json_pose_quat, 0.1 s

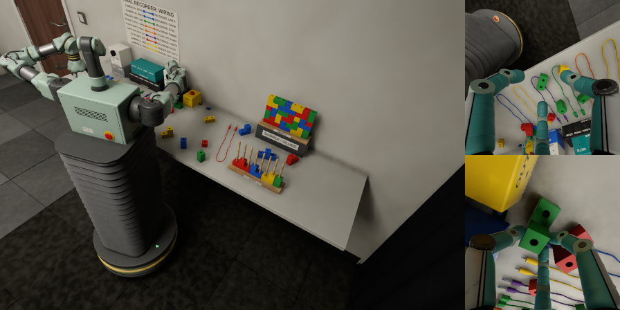R 642 -35 57, 0 0 -100, -95 30 0, 30, tips 0 -37 148, 14 9 148, -13 10 148. L 327 378 239, 0 0 -100, 27 96 0, 60, tips 0 38 147, 33 -19 146, -33 -19 147. Base. Camera -804 -729 1069, 72 12 -69, 25 -96 10
{"right": {"position": [0.642, -0.035, 0.057], "rotation": [0.000, -0.592, 0.806, 0.001], "gripper": 0.030, "thumb": [0.000, -0.037, 0.148], "index": [0.014, 0.009, 0.148], "middle": [-0.013, 0.010, 0.148]}, "left": {"position": [0.327, 0.378, 0.239], "rotation": [0.000, 0.137, 0.991, -0.002], "gripper": 0.060, "thumb": [0.000, 0.038, 0.147], "index": [0.033, -0.019, 0.146], "middle": [-0.033, -0.019, 0.147]}, "base": [0.000, 0.000, 0.000]}

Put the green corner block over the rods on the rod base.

{"right": {"position": [0.642, -0.035, 0.056], "gripper": 0.014, "thumb": [0.000, -0.025, 0.145], "index": [0.010, 0.000, 0.145], "middle": [-0.009, 0.001, 0.145]}, "left": {"index": [0.034, -0.019, 0.146]}}
